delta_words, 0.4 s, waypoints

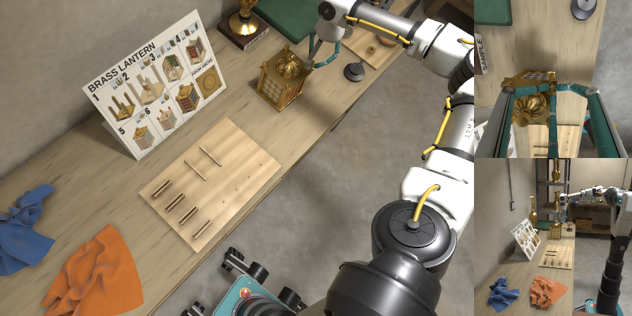R 324 850 680, -1 100 0, 31 0 -95, 13, tips 0 -15 199, 10 5 199, -11 7 199. Base. Camera 1808, 8 93 37, 100 -9 0

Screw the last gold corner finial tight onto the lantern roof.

R right 1 down 9 away 1 close 13t500514495i484488493m516489492 B500500500
